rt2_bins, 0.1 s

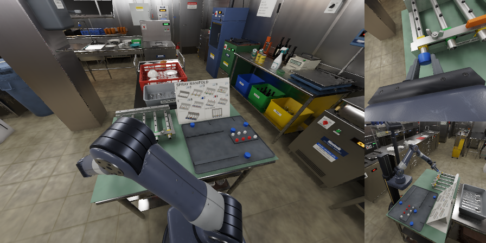R 481 427 73, 76 -1 -64, -1 -100 0, 31. Base. Camera 21 137 656, 70 -16 -69, -22 -98 0

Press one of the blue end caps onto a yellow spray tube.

0 128 128 126 128 128 128 255 128 128 128
